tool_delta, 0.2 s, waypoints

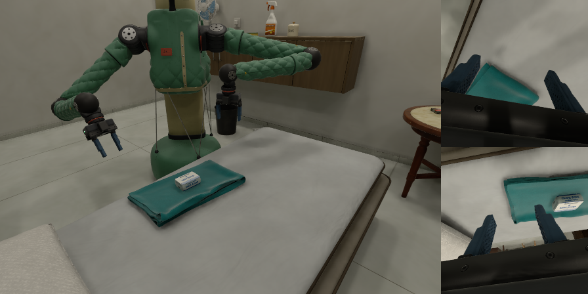R -442 432 867, 43 84 -33, 61 0 79, 58. L 34 398 1146, 1 100 0, 92 -1 -38, 95. Camera 614, -1 44 90, 100 2 0

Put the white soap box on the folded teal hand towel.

done
